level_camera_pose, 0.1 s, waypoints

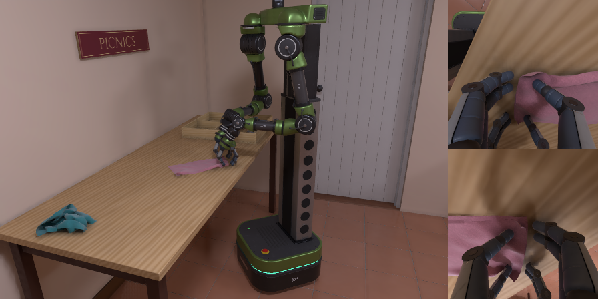R -25 708 1841, 6 99 -9, 92 -2 38, 31, tips 0 -24 145, 12 23 146, -12 24 147. L -4 708 1736, -1 99 11, -97 2 -24, 30, tips 0 24 145, 12 -24 146, -12 -24 147. Base. Camera 726, -1 34 94, 100 3 0
R494677710506599491592498538031t500500500i500500500m500500500 L499677684499599511403502476030t500500500i500500500m500500500 B500500500

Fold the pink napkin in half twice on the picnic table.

R494678710506599491592498538027t500503500i500497500m500495499 L499678684499599511403502476027t500497501i500504501m500505500 B500499501
